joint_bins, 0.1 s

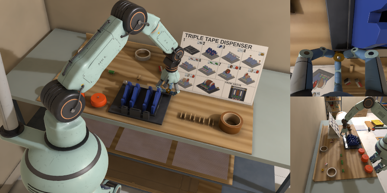R joints 30 43 91 6 39 -94, 459 -276 40, 0 0 -100, 51 86 0, 23, tips 0 -20 132, 17 12 132, -16 7 132. Torso joints 280. Base. Camera -612 -478 1035, 69 21 -69, 32 -95 3

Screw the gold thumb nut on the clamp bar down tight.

128 128 128 128 128 128 58 128 126 128 130 129 128 126 130 128 128 128 128 128
